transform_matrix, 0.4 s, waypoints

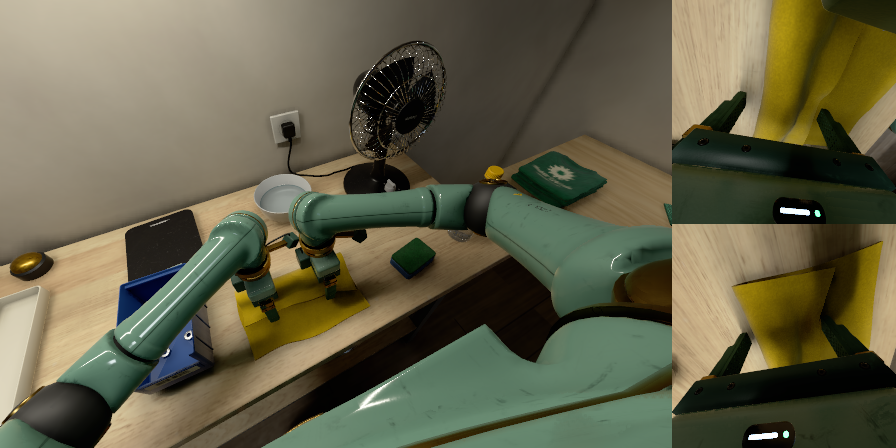R 399 -126 18, 0 0 -100, -100 0 0, 98. L 405 1 17, 0 0 -100, -100 -1 0, 99. Base. Head -25 50. Camera 115 -33 555, 58 -27 -77, -42 -91 0
right matrix: 0.001 -1.000 0.003 0.399 -1.000 -0.001 0.001 -0.126 -0.001 -0.003 -1.000 0.018; gripper: 0.098
left matrix: 0.007 -1.000 0.003 0.405 -1.000 -0.007 0.001 0.001 -0.001 -0.003 -1.000 0.017; gripper: 0.099
base: 0.000 0.000 0.000
head: -0.437 0.871

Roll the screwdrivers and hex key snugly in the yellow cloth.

right matrix: 0.000 -1.000 -0.005 0.408 -1.000 0.000 0.004 -0.126 -0.004 0.005 -1.000 0.017; gripper: 0.089
left matrix: 0.007 -1.000 0.001 0.412 -1.000 -0.007 0.001 0.001 -0.001 -0.001 -1.000 0.016; gripper: 0.091
